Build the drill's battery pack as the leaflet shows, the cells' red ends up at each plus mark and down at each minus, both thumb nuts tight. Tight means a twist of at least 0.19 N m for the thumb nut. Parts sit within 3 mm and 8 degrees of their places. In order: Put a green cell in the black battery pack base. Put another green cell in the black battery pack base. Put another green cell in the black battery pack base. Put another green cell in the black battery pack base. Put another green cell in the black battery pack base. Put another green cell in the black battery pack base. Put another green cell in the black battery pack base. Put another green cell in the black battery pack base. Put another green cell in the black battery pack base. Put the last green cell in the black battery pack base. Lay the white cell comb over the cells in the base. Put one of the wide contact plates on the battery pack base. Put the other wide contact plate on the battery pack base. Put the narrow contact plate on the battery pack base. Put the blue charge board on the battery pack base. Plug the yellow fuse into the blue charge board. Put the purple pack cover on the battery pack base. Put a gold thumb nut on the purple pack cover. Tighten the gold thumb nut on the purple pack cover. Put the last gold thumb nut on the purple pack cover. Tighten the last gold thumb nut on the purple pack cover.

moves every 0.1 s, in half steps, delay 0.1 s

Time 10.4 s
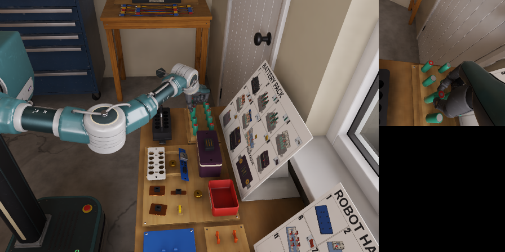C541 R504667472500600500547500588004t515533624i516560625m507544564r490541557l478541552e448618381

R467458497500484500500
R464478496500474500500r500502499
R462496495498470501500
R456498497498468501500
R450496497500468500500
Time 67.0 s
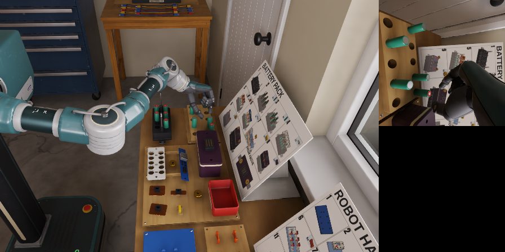C541 R517664455537582457576500565015t515526624i516569625m506544575r490540566l479539560e447622384

R523550492
R509544497
R499532503
R497518503
R496510501
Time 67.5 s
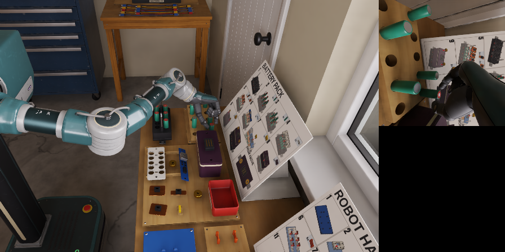C541 R521675453536582455578500563015t515526624i516569625m506544575r490540566l479539560e447627386

hold
hold
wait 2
R499496503t500503500i500499500
Rt500505500i500497500
hold
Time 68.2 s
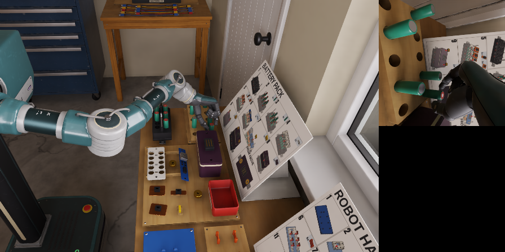C541 R521676453536582455578500563013t515528624i516568625m506544575r490540566l479539560e446627386

R496498501t499504500i499497500
Rt499504500i499497500
R498498501t500504500i500497500
Rt500504500i500496500
Rt500504500i500496500
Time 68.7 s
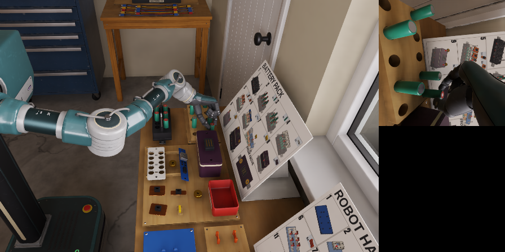C541 R521676453536582455578500563006t515533625i515564625m506544575r490540566l479539560e446627386

Rt500504499i500497499m500500499l500500499
Rt501509497i501492497m500500497r500500497l501501498
R498498501t502514494i502486495l501500497
R498486501t502515495m500500497r500500497l501501497e503486501
R496470501i502486496m500500497r500500497
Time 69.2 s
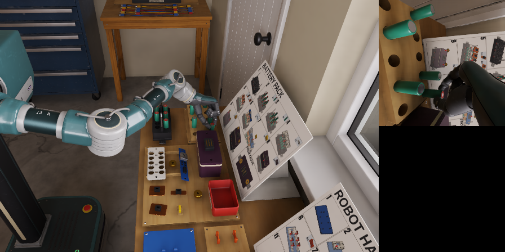C541 R521675453536582455578500563003t515535624i515563625m506544572r490540563l479539557e447626386

R496452501t501515495i502485495m500500497r500500497l501500498
R498438501m500500497l500500498
R494422502m500500497r500500497l500500498
R486416503500498500500t502516495m500500497l500500498
R472436506500488500500m500500497r500501497l500501498
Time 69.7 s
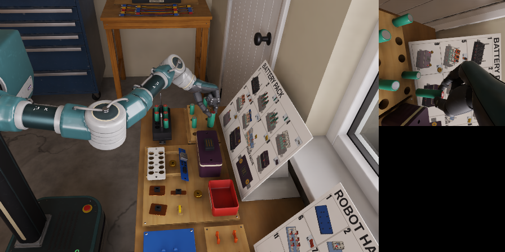C541 R519657453537582456577499563003t515535624i515562625m506544567r490540559l479540554e448618384

R462466507500478500500m500500497l500501498e501482468
R453488506498470501500
R447494506498466501500m500501498r500501498l500501498
R441496506501466502500
R439500507501466502500
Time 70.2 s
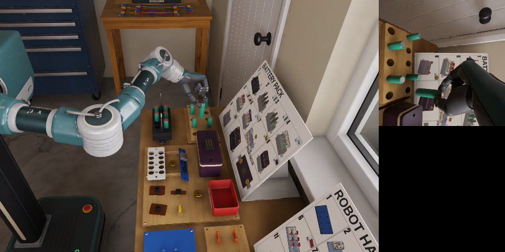C541 R507652455547582467557500582003t515535624i515562625m506545564r490542556l478541551e447616372

R439502507500466500500m500500499r500502499
R441502506500466500500
R443500506500466500500
R443500506501466502500e489496464
R447500506501466502500
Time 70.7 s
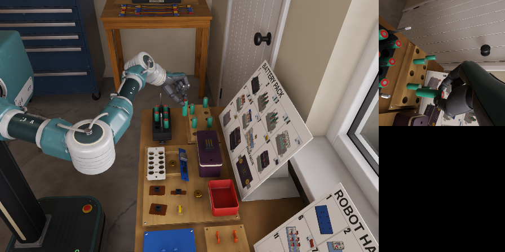C541 R492652457555582484528500596003t515535624i515562625m506545563r490543556l478541551e444617361

R453500504500466500500
R453502504500466500500
R446498503500468500500
R430502493498472501500
R422512485498476501500
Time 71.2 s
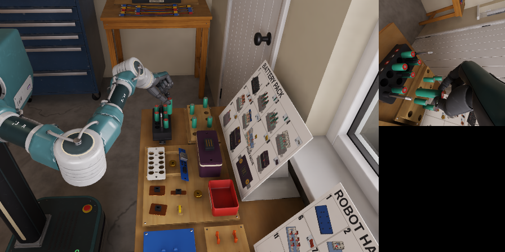C541 R477653458558582501498500600003t515535624i515562625m506545563r490543556l478541551e441617353

R445536488501484502500
R475556494501492502500
R492558501
R498544501
R498526501
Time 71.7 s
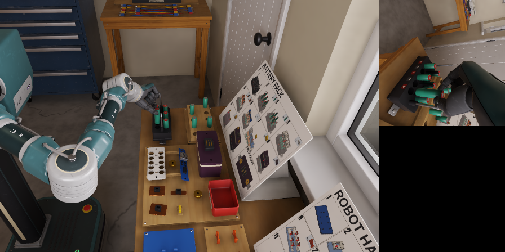C541 R470665456557582506490500599003t515535624i515562625m506545563r490543556l478541551e438624349

R498514501
R498508501
Re501494497
hold
hold
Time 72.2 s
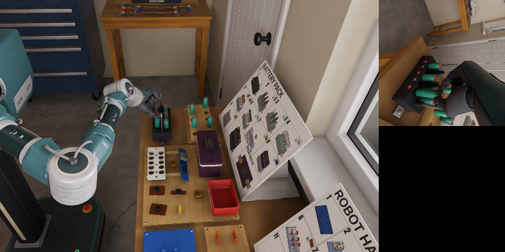C541 R470667456557582506490500599003t515535624i515562625m506545563r490543556l478541551e438625348

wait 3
R496498501
R496498499503500497500
R495500498505500496500
R495504498505500496500
R496504501
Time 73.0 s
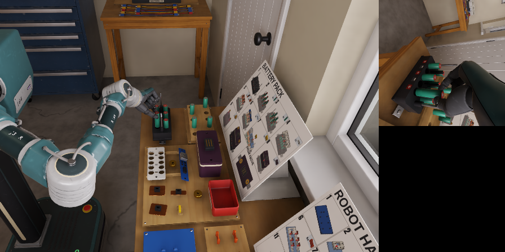C541 R469667455558581508490497599003t515535624i515562625m506545563r490543556l478541551e437626347

R497504503
R499504503
R498506501
R496506501
R497508503
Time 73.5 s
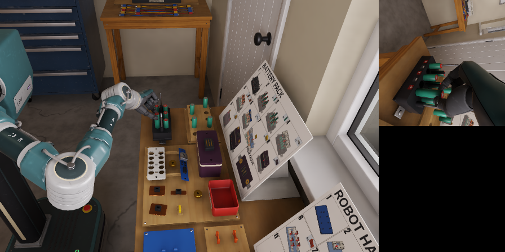C541 R469669455559580509490497599003t515535624i515562625m506545563r490543556l478541551e436627347

R497508503
R496508501
R496508501
R499510503
R499510503
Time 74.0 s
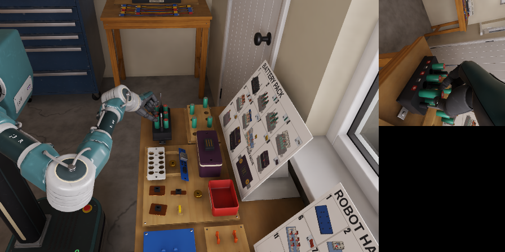C541 R469671456559580509490497599003t515535624i515562625m506545563r490543556l478541551e436629347

R497510503
R496508501
R498506501
R498504501
hold
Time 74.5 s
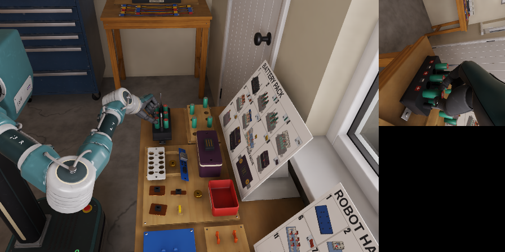C541 R469673456559580509490497599003t515535624i515562625m506545563r490543556l478541551e436630347

hold
hold
Rt501508498i501492498
Rt501500500i500499500
Rt500499500i500501500
Rt500499500i500502500
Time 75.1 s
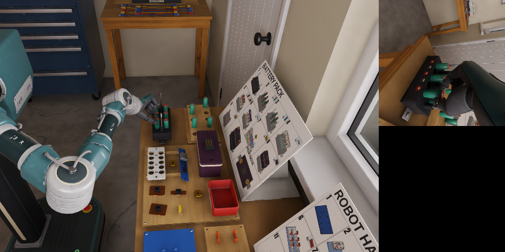C541 R469674456559580509490497599005t515534625i515563625m506545563r490543556l478541551e435631347

Rt500498500i500502500
Rt500498500i500503500
Rt500496500m500500501r500499501l500500501
Rt500495500i500501500m500499505r500498504l500499503
Rm500499506l501497504
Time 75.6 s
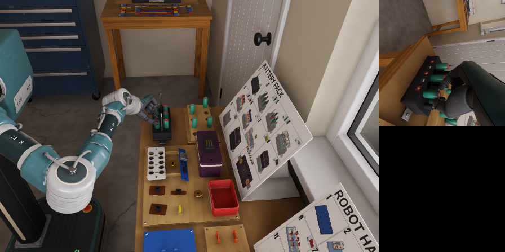C541 R469673456559580509490497599011t515530625i515567625m506545564r490542557l478541552e435630347

Rm500500506r500498506l501498505
Rm500500504r500500504l500499503
Rm500501504r500500503l500500502
Rm500500502r500500502l500500502
Rm500500502r500500502
Rm500500502
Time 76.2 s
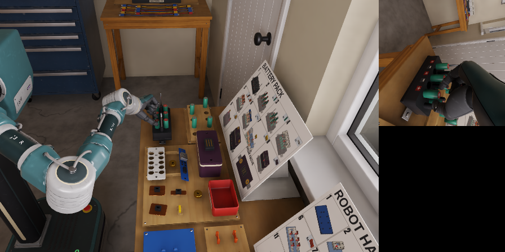C541 R469674456559580509490497599013t515527625i515567625m507544572r490541564l478539558e435630347

R497494503t500498500i500501500r500500502l500500502
R496480501
R496464501m500499501
R494452500
R499442503
R507434502
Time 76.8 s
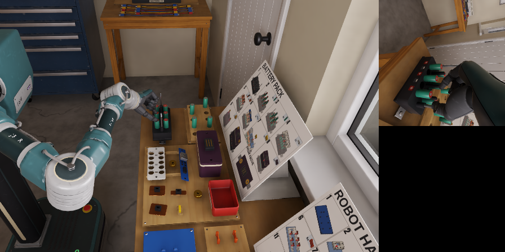C541 R468665456559580509490497599015t515525625i515568625m507543574r490541566l478539559e437625347

R522448507500508500500
R540478511501522502500
R557502516499530503500
R569512515498532501500e518504544
R576512515498532501500
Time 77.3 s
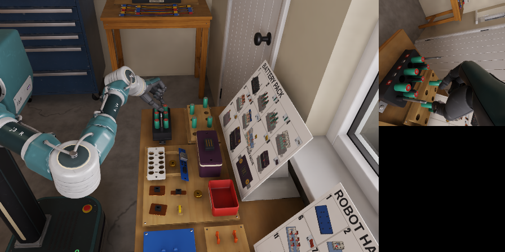C541 R479658457558581499506497600015t515525625i515568625m507543574r490541566l478539559e441622354

R578510515498532501500
R578510515500532500500
R578510516499532498500
R578512515497532499500
R576512515498532501500
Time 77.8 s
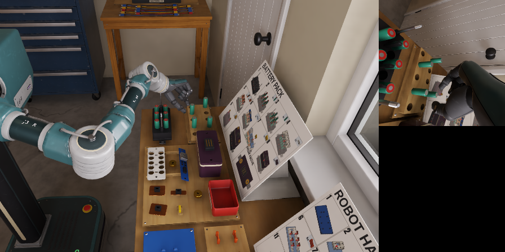C541 R501661460554582480536499593015t515525625i515568625m507543574r490541566l478539559e445624370

R571512513498532501500e511498566
R560510514500532500500
R547520513499524498500
R533538509
R521550505499502498500
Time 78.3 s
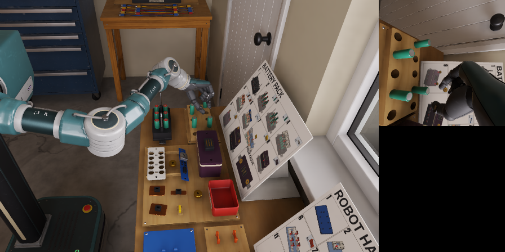C541 R517666463546582466559500581015t515525625i515568625m507543574r490541566l478539559e447625385

R509546501
R501534502
R499518503
R497510503
hold
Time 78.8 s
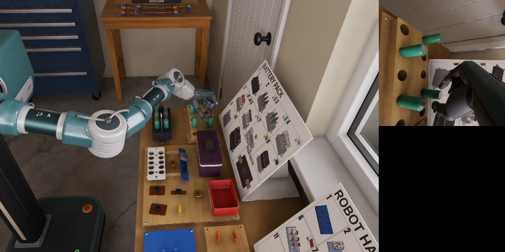C541 R520675464546582466559500581015t515525625i515568625m507543574r490541566l478539559e446629387

R498500501
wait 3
Rt500504500i500498500
R496498501t500506500i500496500
Rt500506500i500496500
Rt500505500i500495500
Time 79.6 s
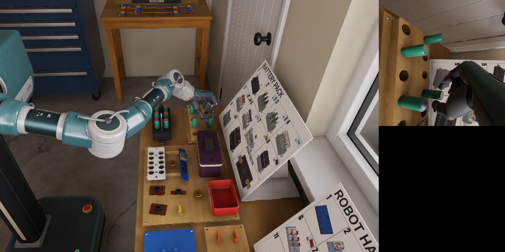C541 R519676464546582466559500581011t515528625i515566625m507543574r490541566l478539559e446629386

Rt500505500i500495500
Rt500505500i500495500
Rt500503499i500497499
Rt501509497i501491497m500500498r500500499l501500499
Rt502515494i503485494m500500497r500500497l501500497
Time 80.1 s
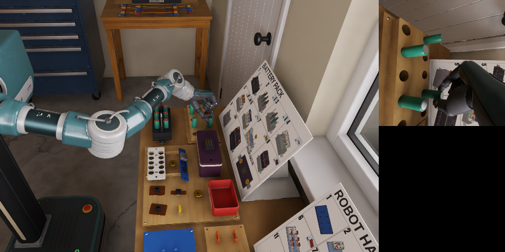C541 R519675464546582466559500581005t515533625i515562626m507543574r490541566l478539559e446629386

Rt502517494i503484494
R496500501t502518494i503483494m500500497r500500497
Rm500500497r499500497l501500497
Rm500500497
Rt502517494m500500497r500500497
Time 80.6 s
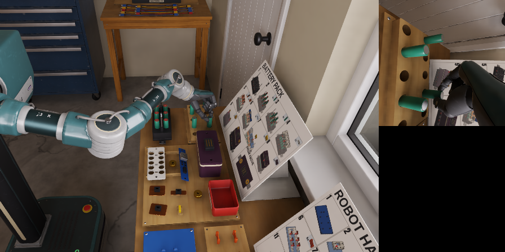C541 R519676464547582466559500581003t515534624i516561625m507543569r490541561l479539555e446630386

Rm500500497r500501497l500500498
R498496501
R498486501m500500497r500501497l500501498
R498470501e504480499
R498452501
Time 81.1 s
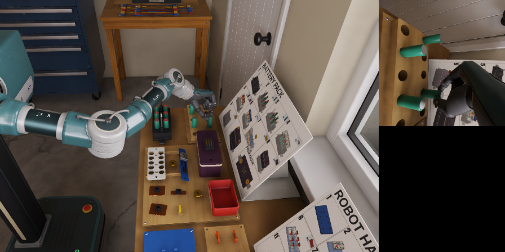C541 R519673463547582466559500581003t515534624i516561625m507543565r490542557l479540552e446628386

R498438501m500501498r499501499l500501499
R494424502
R490416502
R472432499500490500500
R452458496500480500500r500501499l500501500e500480460
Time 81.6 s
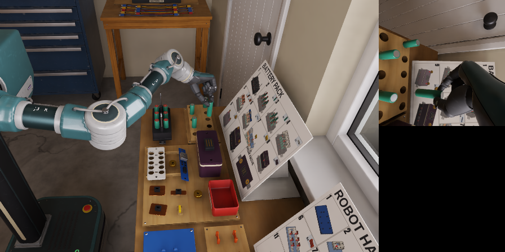C541 R518655464547582467558499581004t515534624i516561625m507544563r490542556l479541551e448620385

R432482493498472501500
R420494495500468500500
R414502497500466500500
R413500495500464500500
R411500496499464503500
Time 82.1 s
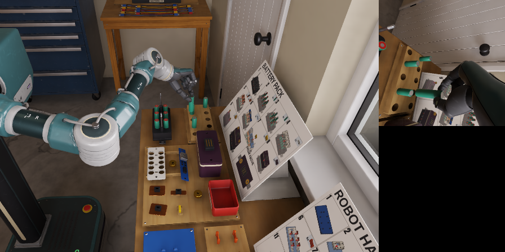C541 R496652462556581483529499596004t515534624i516561625m507544563r490543556l478542551e446619367

R412500498499466503500e489498453
R414502497501466502500
R416504496500466500500
R424506496500466500500
R435512498499470503500
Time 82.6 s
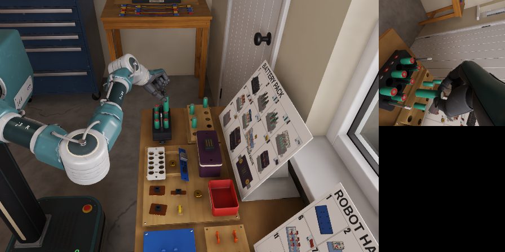C541 R476652462558581500501500600004t515534624i516561625m507544563r490543556l478542551e443620358

R460536502499482503500
R481560505
R492562503
R496548501
R498530501
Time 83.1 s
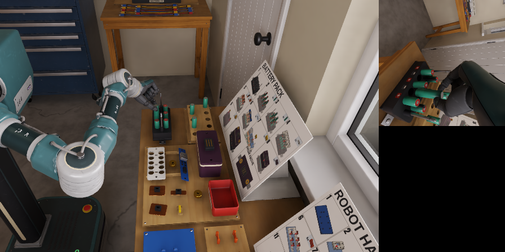C541 R468665462557582506490500599004t515534624i516561625m507544563r490543556l478542551e440628354

R499516503
hold
hold
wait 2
R500498500502500499500
R502500499504500499500
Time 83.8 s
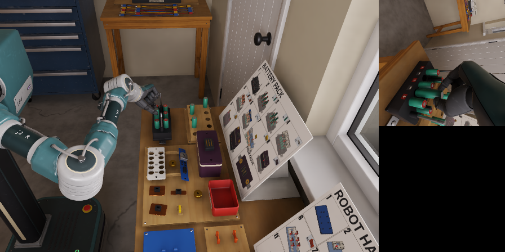C541 R469667462557582506490500599004t515534624i516561625m507544563r490543556l478542551e439629354

hold
R498502501
R498502501
R498504501
R499506503
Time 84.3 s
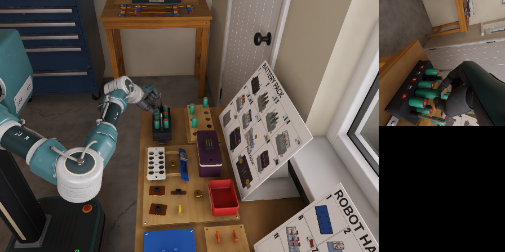C541 R469668461557582507490498599004t515534624i516561625m507544563r490543556l478542551e439630353

R499506503
R499506503
R498508501e499500498
R496510501
R496508501
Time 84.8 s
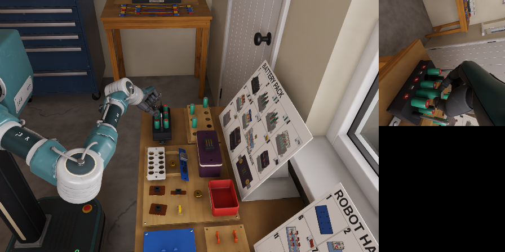C541 R469670461557582507490498599004t515534624i516561625m507544563r490543556l478542551e439631353

hold
hold
R499500503
hold
hold
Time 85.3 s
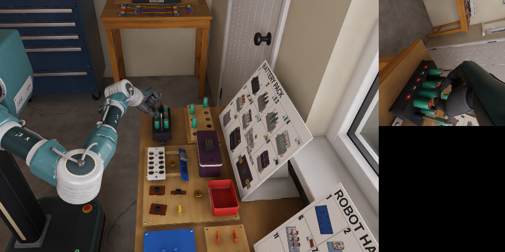C541 R469671462557582507490498599004t515534624i516561625m507544563r490543556l478542551e438631353

hold
Rt501509498i501492498
Rt499500500i500499500
Rt500499500i500501500
Rt500498500i500501500
Rt500498500i500502500
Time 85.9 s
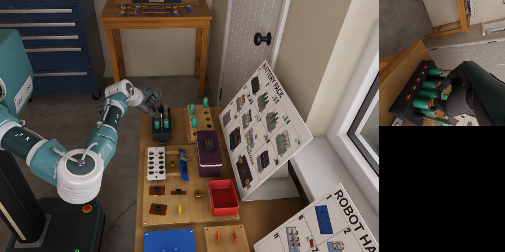C541 R469671462557582507490498599007t515532625i516563626m507544563r490543556l478542551e438631353

Rt500498500i500502500
Rt500497500i500503500
Rt501496500m500499505r500498504l500498504
Rt500497500m500498507r500499504l500499503
Rm499499509r500498507l501498506
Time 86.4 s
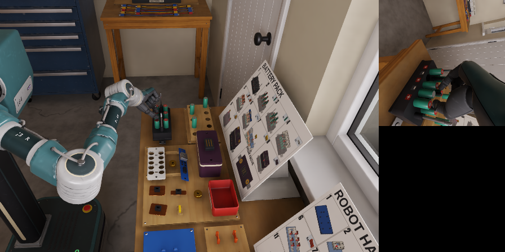C541 R469671462557582507490498599012t515527625i516566626m507543567r490542559l478540554e438631353

Rm499500503r500500504
Ri499500500m500500502r500500503l500500503
Rm500500502r500500502l500500502
Rr500500502l500500502
Rm500500502
R498492501t500498500i500501500m500501502r500500502
R496480501r500499501
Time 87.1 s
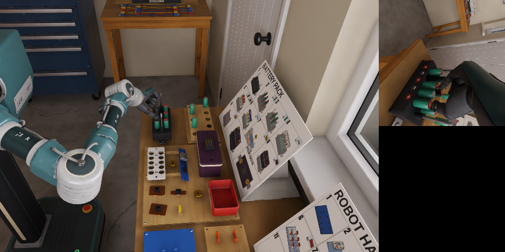C541 R469670462557582507490498599013t515527625i515567626m506543573r490541565l478539559e439631353

R494464502
R492448503
R501442508500504500500
R515450518500508500500
R534470528500516500500
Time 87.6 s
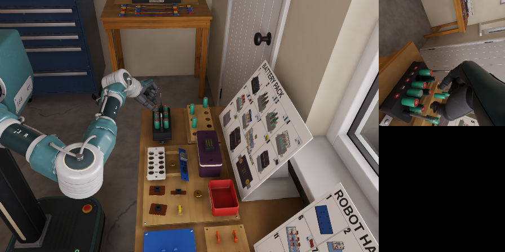C541 R469659462557582506492498600016t515525625i515568626m506543574r490540566l478539559e441624355

R549492542500526500500
R560508549500532500500e520502574
R563514552499534498500
R566514553499534498500
R566516553500534500500
